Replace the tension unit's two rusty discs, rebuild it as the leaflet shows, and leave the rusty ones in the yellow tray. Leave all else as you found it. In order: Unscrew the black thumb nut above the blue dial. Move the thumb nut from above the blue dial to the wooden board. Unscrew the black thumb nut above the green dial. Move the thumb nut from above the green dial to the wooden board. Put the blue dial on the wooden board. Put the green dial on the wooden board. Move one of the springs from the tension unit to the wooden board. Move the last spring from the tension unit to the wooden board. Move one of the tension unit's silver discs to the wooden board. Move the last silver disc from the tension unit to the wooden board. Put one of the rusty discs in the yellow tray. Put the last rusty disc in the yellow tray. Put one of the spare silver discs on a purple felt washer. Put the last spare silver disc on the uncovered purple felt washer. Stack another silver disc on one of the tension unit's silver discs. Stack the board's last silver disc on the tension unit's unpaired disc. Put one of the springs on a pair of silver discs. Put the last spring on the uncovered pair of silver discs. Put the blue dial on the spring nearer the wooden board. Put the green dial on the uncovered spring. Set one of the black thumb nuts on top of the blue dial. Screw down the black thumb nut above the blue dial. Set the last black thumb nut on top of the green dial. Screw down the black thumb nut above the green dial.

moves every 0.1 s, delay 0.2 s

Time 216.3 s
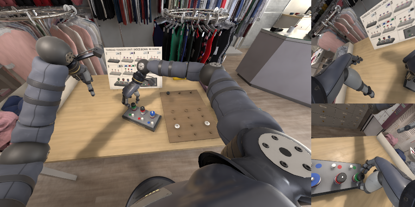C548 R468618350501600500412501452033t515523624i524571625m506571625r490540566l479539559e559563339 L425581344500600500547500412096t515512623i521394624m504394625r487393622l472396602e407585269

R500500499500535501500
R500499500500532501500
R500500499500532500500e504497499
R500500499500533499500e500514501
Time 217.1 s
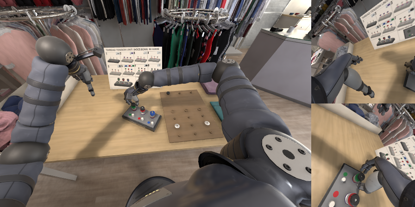C548 R468618349500600499419501558033t515523624i524571625m506571625r490540566l479539559e569558337 L425581344500600500547500412096t515512623i521394624m504394625r487393622l472396602e408585269

R499500500501539499500e467504505
R499500500501530499500e471502503
R500501500500520499500
R501500500500509499500
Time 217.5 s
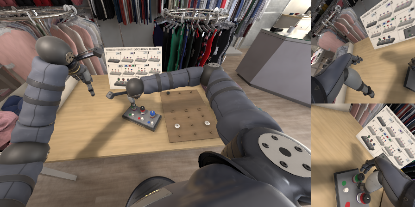C548 R468617350499600500468499595033t515523624i524571625m506571625r490540566l479539559e558562339 L425580344500600500547500412096t515512623i521394624m504394625r487393622l472396602e408585269

hold
hold
R500500500500500500500t500504500i500497500m500496500
hold
Ri500497500
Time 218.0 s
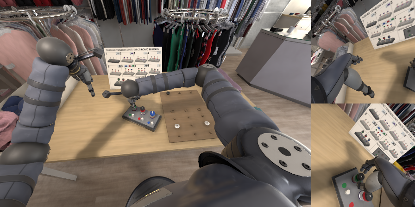C548 R468618350500600500480500598033t515523624i524571625m506571625r490540566l479539559e553564339 L425581344500600500547500412096t515512623i521394624m504394625r487393622l472396602e407585269

Rt500503499i500500501
Rt500501500
Rt500503500i500499500m500499500
Rt500508498i499496499m500496499r500500497l500501498
Rt501514496i499494498m500494498l501500497
